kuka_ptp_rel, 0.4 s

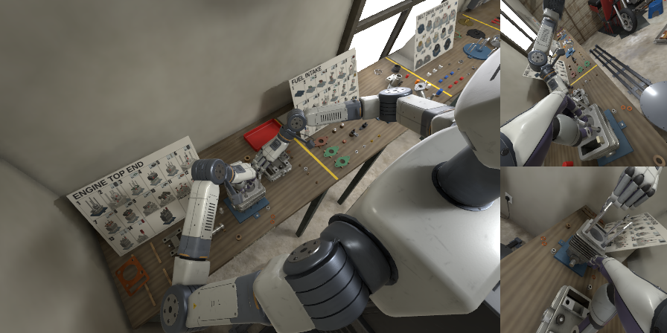R joints 54 33 -83 86 89 -48 -50, 485 -48 92, 0 0 -100, -2 100 0, 96, tips 14 -28 114, 21 121 115, 4 122 115, -13 123 112, -28 118 91. L joints 24 41 -34 114 75 -79 -43, 419 133 199, 0 0 -100, -4 100 0, 2, tips 15 -35 125, 15 -60 126, 7 -44 68, -10 -41 60, -21 -40 55. Torso joints 868. Base. Camera 88 344 950, 44 -31 -84, -58 -82 0

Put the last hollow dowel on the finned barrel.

L: GRIP(15.6)
L: SET_thumb({thumb_x -0.1, thumb_y 7.7, thumb_z -1.2})
L: SET_index({index_x 0.4, index_y -5.2, index_z -0.8})
L: SET_middle({middle_x -0.9, middle_y -1.0, middle_z 3.5})
L: SET_ring({ring_x 0.1, ring_y 1.0, ring_z 3.0})
L: SET_little({little_x -0.3, little_y 1.0, little_z 4.3})
